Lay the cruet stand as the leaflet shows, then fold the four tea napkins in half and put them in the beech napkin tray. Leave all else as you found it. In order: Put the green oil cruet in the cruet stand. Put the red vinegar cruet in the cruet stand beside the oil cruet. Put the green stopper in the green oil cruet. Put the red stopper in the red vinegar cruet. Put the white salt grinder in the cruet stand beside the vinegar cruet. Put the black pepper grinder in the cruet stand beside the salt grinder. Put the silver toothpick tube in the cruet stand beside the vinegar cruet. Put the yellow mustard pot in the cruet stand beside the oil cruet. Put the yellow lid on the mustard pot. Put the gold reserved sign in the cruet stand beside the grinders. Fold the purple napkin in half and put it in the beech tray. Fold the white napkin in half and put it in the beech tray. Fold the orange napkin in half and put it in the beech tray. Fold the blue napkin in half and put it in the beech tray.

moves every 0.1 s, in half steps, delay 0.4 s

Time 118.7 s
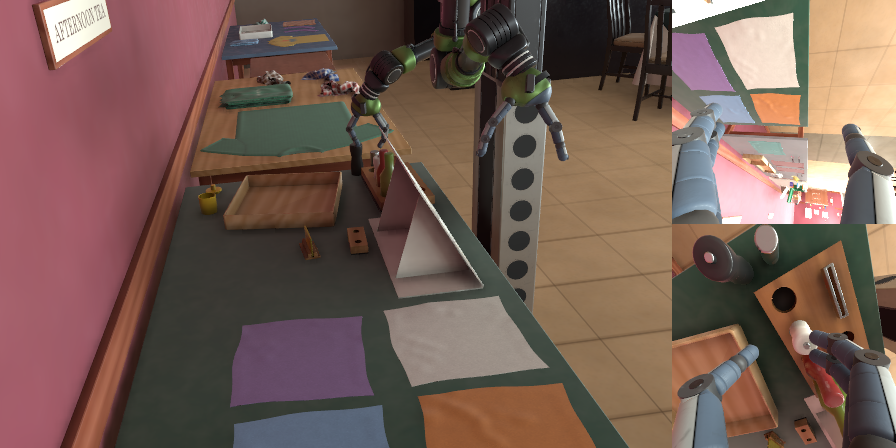C525 R517649714503600500595497469055t500463645i512536647m488535646e604567748 L581599530485589456599509486126t500575645i512426647m488426647e568580636

R477498529501546502500
R481500528501546502500
R487500530500546500500
R493502531500546500500
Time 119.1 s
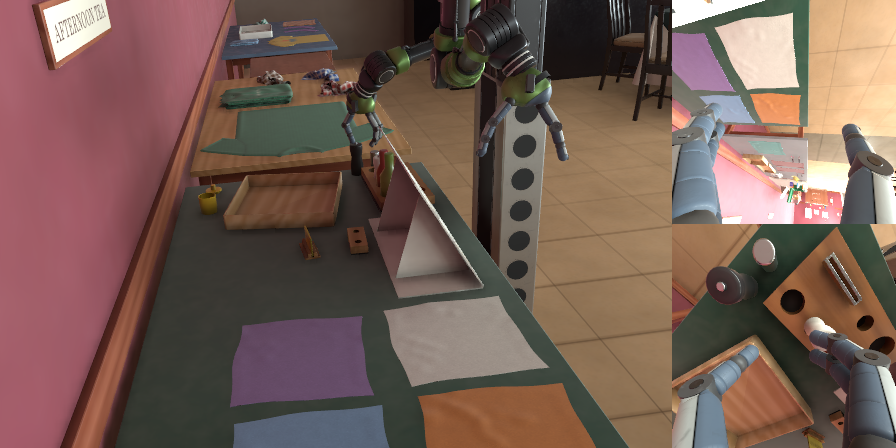C525 R513648718501600499585499448055t500463645i512536647m488535646e603569743 L581599530485589456599509486126t500575645i512426647m488426647e568580636

R495502532501546498500
R499502533501548498500
R499502533499548498500
R501504532499548498500
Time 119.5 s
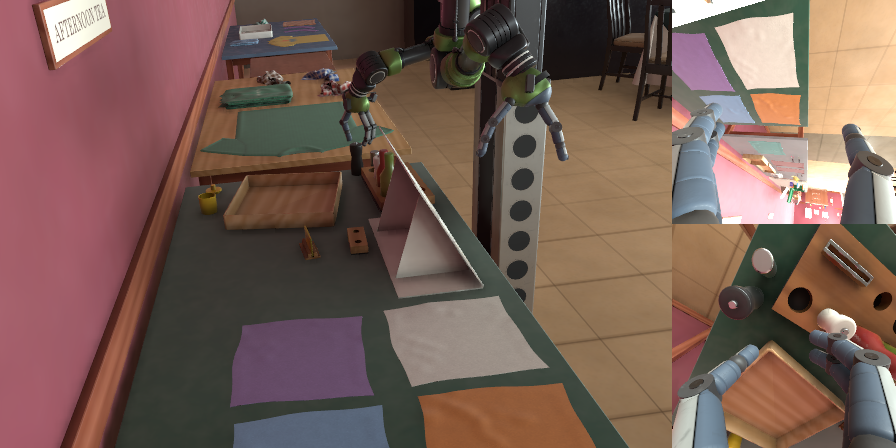C525 R510648723500600499567500426055t500463645i512536647m488535646e600572736 L581599530485589456599509486126t500575645i512426647m488426647e568580636

R501504532499546498500
R501504532499546498500
R499502533499546498500
R499504533499546498500
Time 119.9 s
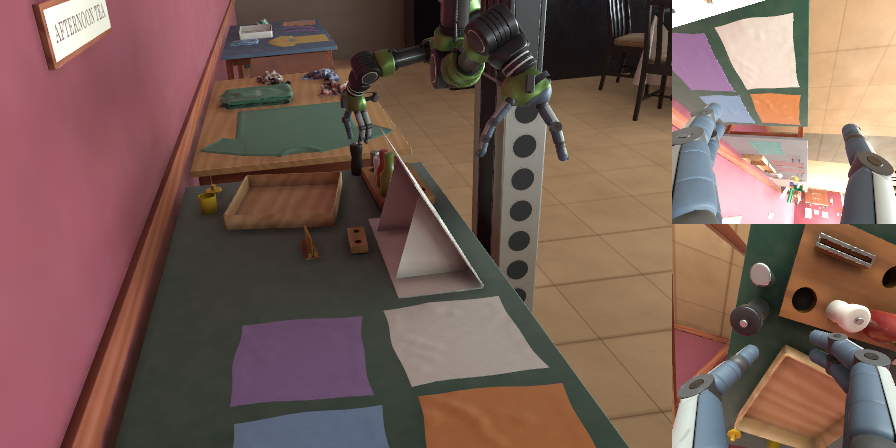C525 R509648727500600499548499412055t500463645i512536647m488535646e599573733 L581599530485589456599509486126t500575645i512426647m488426647e568580636

R501504534501548498500
R499504531501548498500
R501502532501546498500
R500502527499540498500
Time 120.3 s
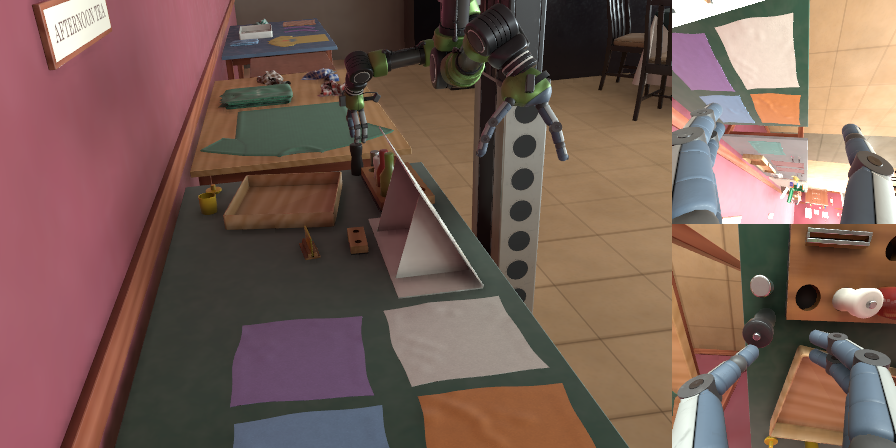C525 R509649733501600497521497402055t500463645i512536647m488535646e596575726 L581599530485589456599509486126t500575645i512426647m488426647e568580636

R501502523498530499500
R500502515500520500500
hold
hold
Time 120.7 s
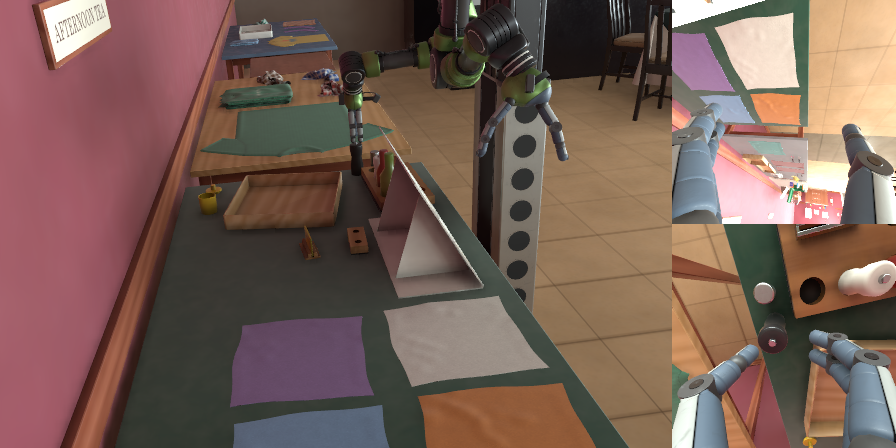C525 R509650737501600497498497400055t500463645i512536647m488535646e593576723 L581599530485589456599509486126t500575645i512426647m488426647e568580636

hold
hold
R502516501t500502500i500498500m500499500
R500532500498500499500t500507499i500494499m500495499
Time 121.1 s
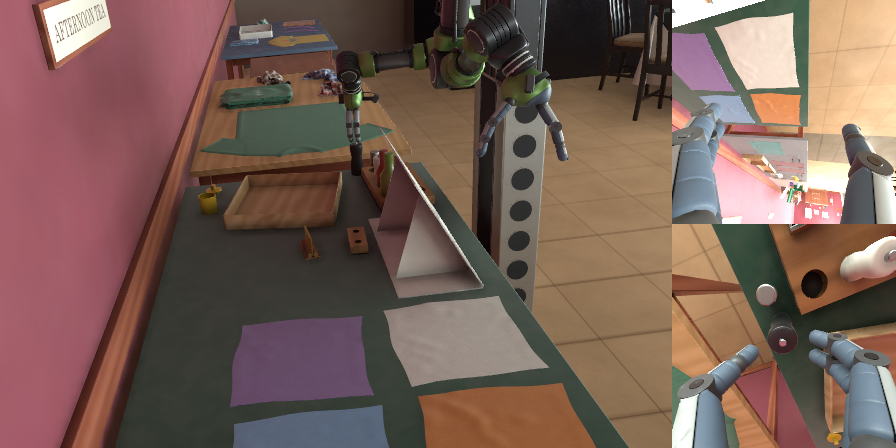C525 R509650740501600496484496401055t500463645i512536647m488535646e590577721 L581599530485589456599509486126t500575645i512426647m488426647e568580636

R500544500t500502500i500498500m500498500
R499544502498498499500t500508499i500493499m500493499
R499538502t500499501i500501501m500500501
R499530502i500501500
R500518500500500500500
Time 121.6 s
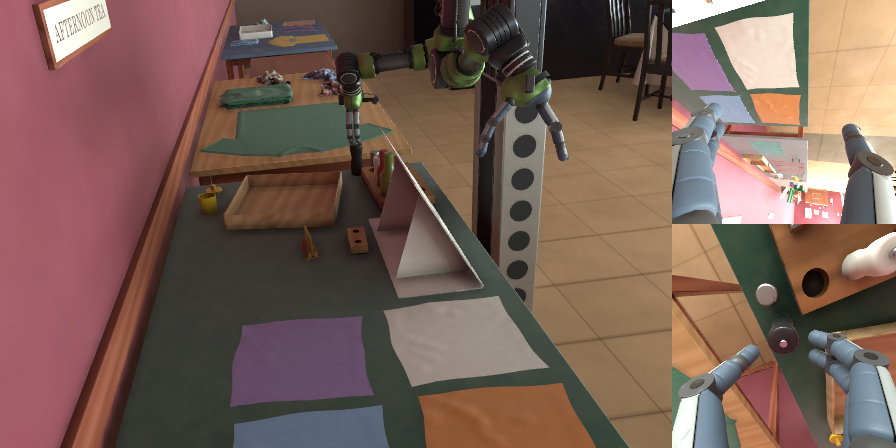C525 R509653740501600496484496401049t500467645i512533646m488533646e589578721 L581599530485589456599509486126t500575645i512426647m488426647e568580636

Rt500498500
hold
hold
hold
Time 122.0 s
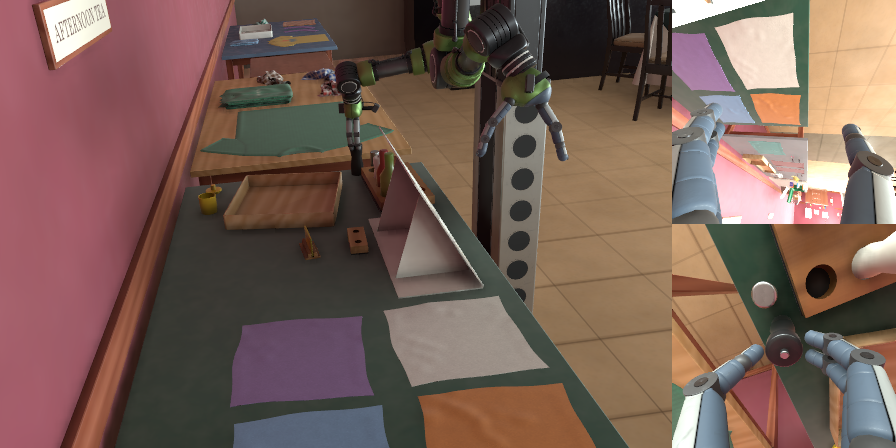C525 R509658741502600495484496401047t500468645i512532647m488532647e588578721 L581599530485589456599509486126t500575645i512426647m488426647e568580636

Rt500505500i500495500m500494500
hold
Rt500505500i500495500
Rt500505500i500495500m500494500
Rt500505500i500495500m500494500
Rt500505500i500495500m500494500
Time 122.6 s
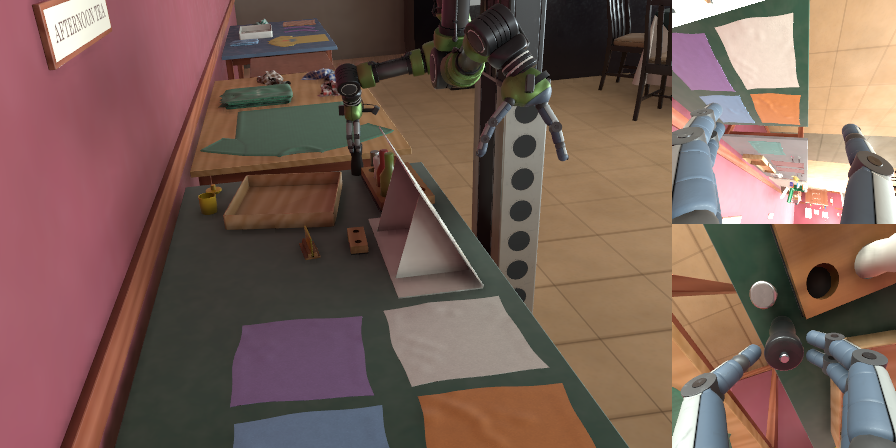C525 R509659740502600495484496401048t500467646i512532646m488531647e588578721 L581599530485589456599509486126t500575645i512426647m488426647e568580636

Rt500499500i500495500m500499499
Rt500502499i500499500m500498499
Rt500508498i500496499m500493498
Rt500515495i500493497m500489497
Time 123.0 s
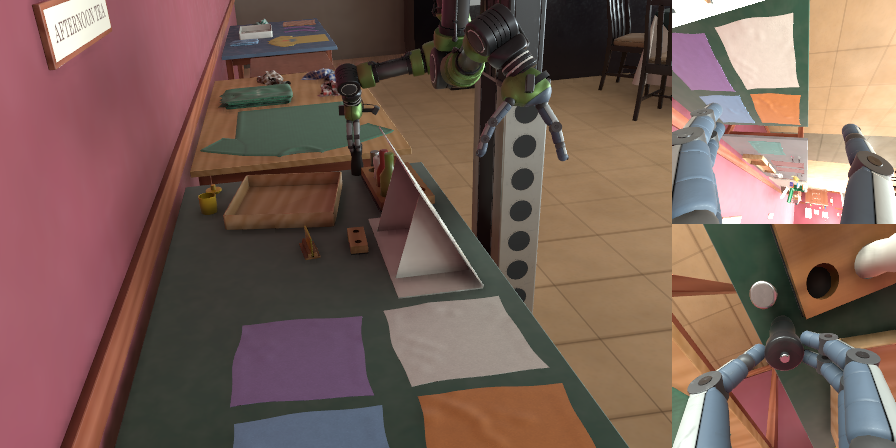C525 R509659740502600495484496401036t500473646i512526646m488525647e588578721 L581599530485589456599509486126t500575645i512426647m488426647e568580636

Rt500518494i500488496m500486496
Rm500486496
Rm500485496
hold
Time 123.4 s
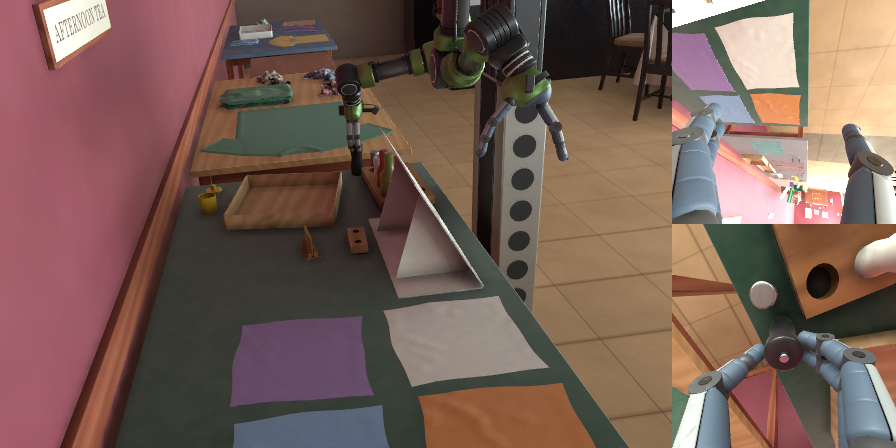C525 R509659740502600495484496401033t500473645i512524647m488524647e588578721 L581599530485589456599509486126t500575645i512426647m488426647e568580636

hold
R502486501502494501500
R502470501502488501500
R502448499504478501500
R503434497505472504500
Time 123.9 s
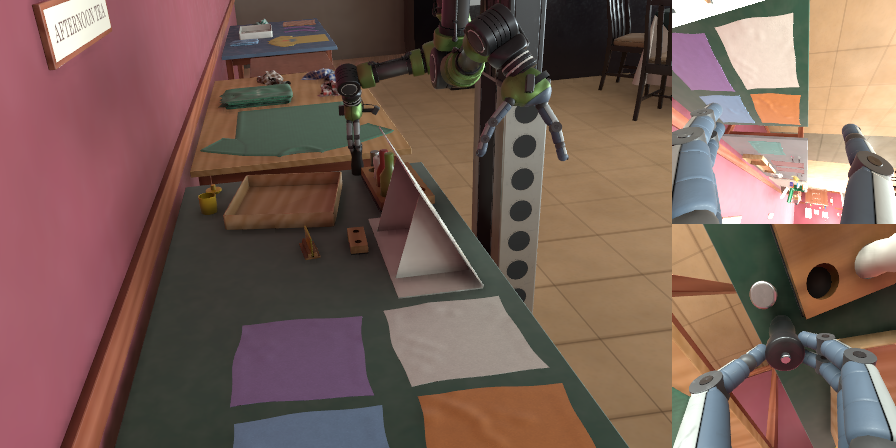C525 R509660740502600495484496401032t500475645i512523646m488524647e588578721 L581599530485589456599509486126t500575645i512426647m488426647e568580636

R506436495505466504500
R507448492505464504500
R510468488504462501500
R511484484502460501500
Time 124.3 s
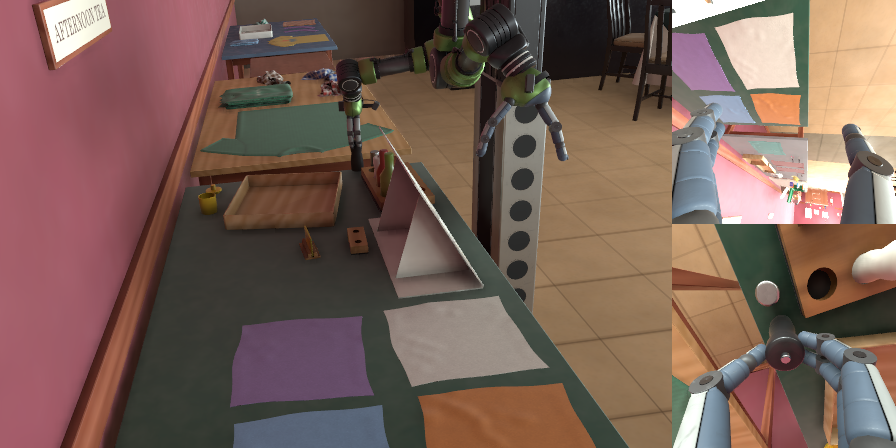C525 R509653740501600497494497400032t500475645i512523646m488524647e591577721 L581599530486589456599509486126t500575645i512426647m488426647e568580636

R514494481500460500500
R514498481500460500500
R514500481500460500500
R514500481500460500500
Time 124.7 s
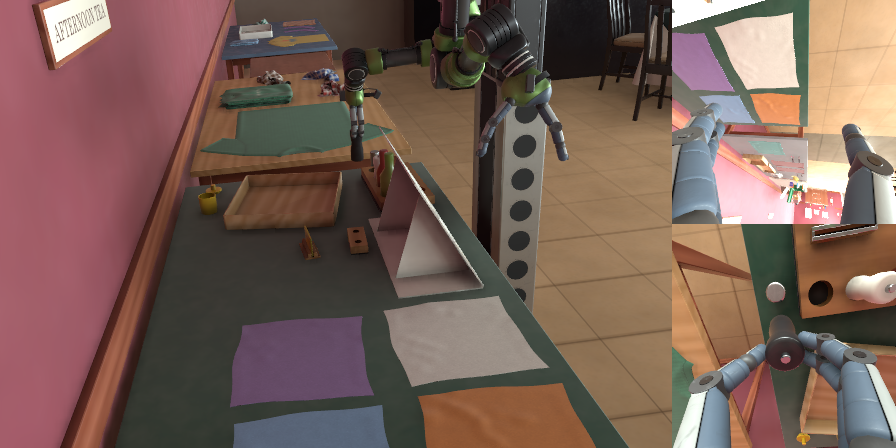C525 R510647739500600500514500401032t500475645i512523646m488524647e597574723 L581599530485589456599509486126t500575645i512426647m488426647e568580636

R514500481499458502500
R514498481499458502500
R514500481499460502500
R514498481500460500500
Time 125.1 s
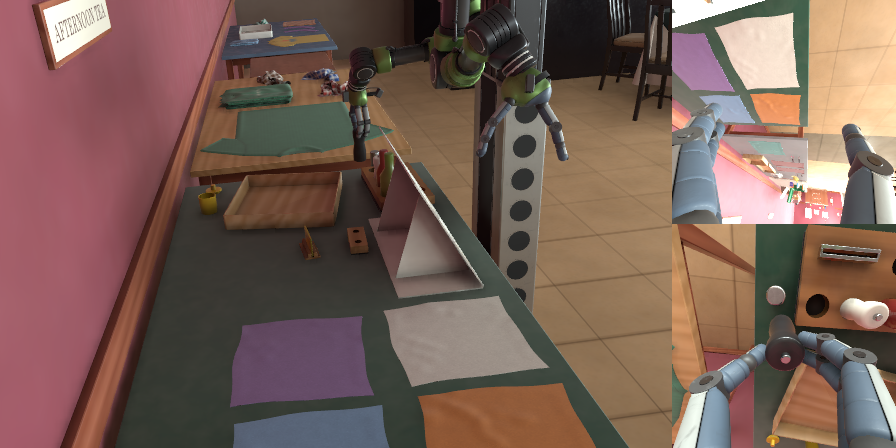C525 R512647736501600500536500407032t500475645i512523646m488524647e602572726 L581599530485589456599509486126t500575645i512426647m488426647e568580636

R514500479500460500500
R514498479500460500500
R514500481498460499500
R514500481498460499500
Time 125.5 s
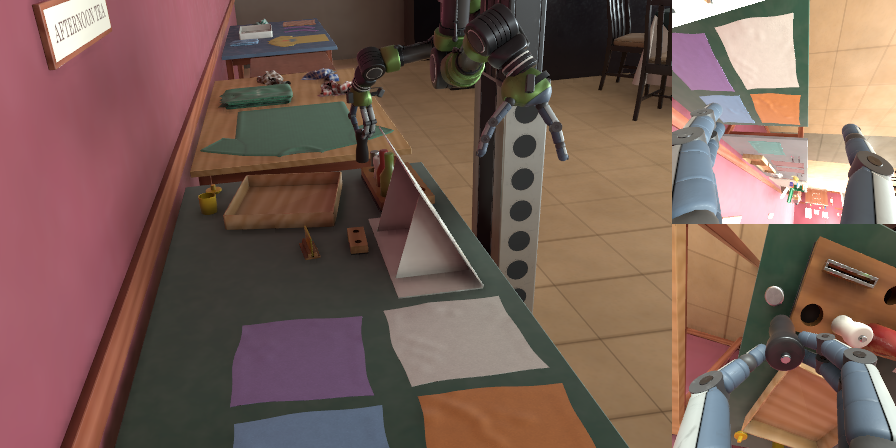C525 R514647733500600500553500415032t500475645i512523646m488524647e606570728 L581599530485589456599509486126t500575645i512426647m488426647e568580636

R514500481498460499500
R514500481500460500500
R514502479500460500500
R516504480499460498500
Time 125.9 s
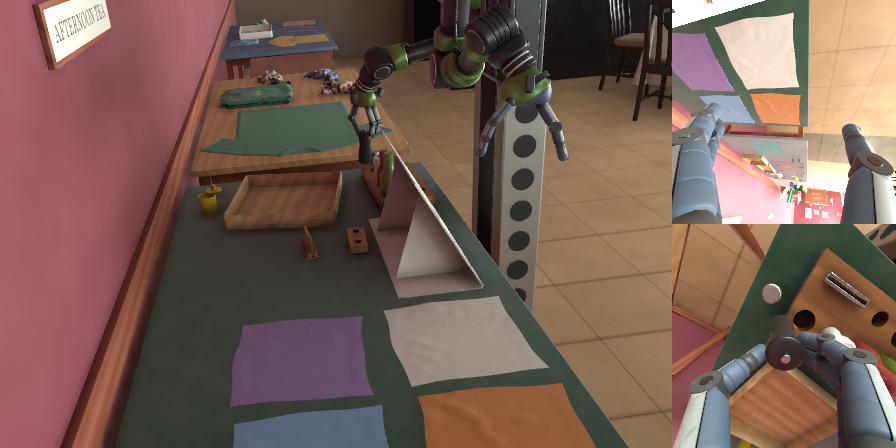C525 R516646730500600500571500429032t500475645i512523646m488524647e610567732 L581599530485589456599509486126t500575645i512426647m488426647e568580636

R519508478499460496500
R523510480498460493500
R520512481498466493500t500515496i500488496m500485495
R517510486497474495500
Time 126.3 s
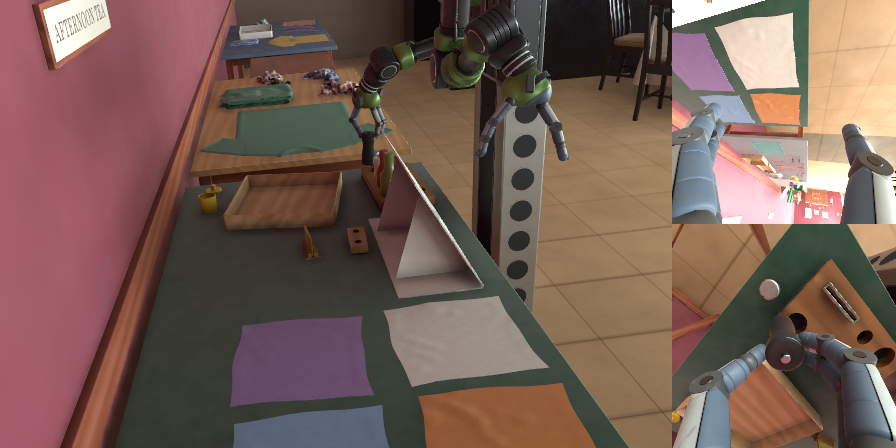C525 R519647727501600500585500447032t500475645i512523646m488524647e613564734 L581599530485589456599509486126t500575645i512426647m488426647e568580636

R511506491499484498500
R506502495
hold
hold
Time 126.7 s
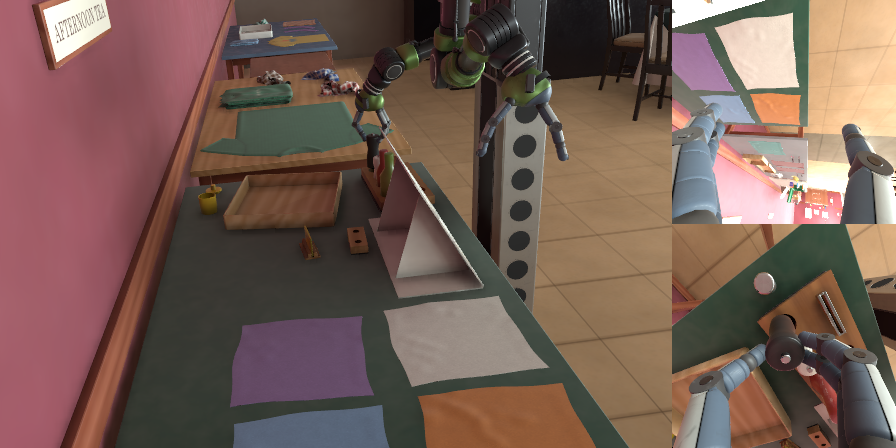C525 R522648724504600500594496466032t500475645i512523646m488524647e615562736 L581599530485589456599509486126t500575645i512426647m488426647e568580636

R500502500498500499500
R500506500
R500508500
R498508499
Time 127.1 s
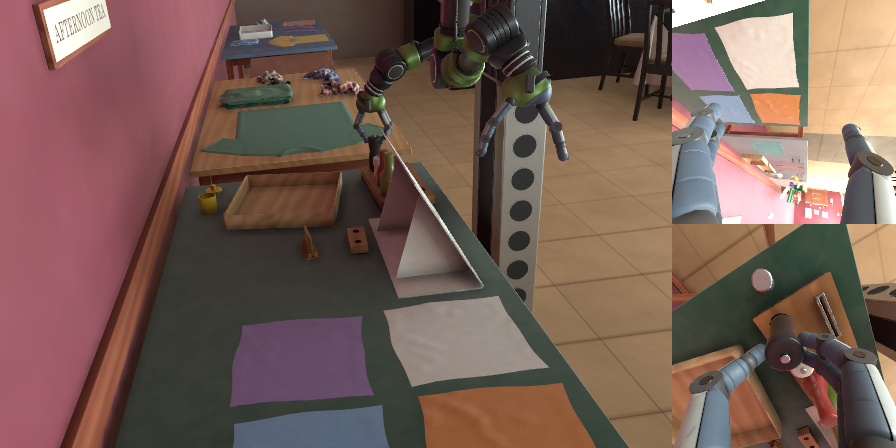C525 R523649723505600500595495470032t500474645i512523646m488523647e615562736 L581599530485589456599509486126t500575645i512426647m488426647e568580636

hold
hold
hold
hold
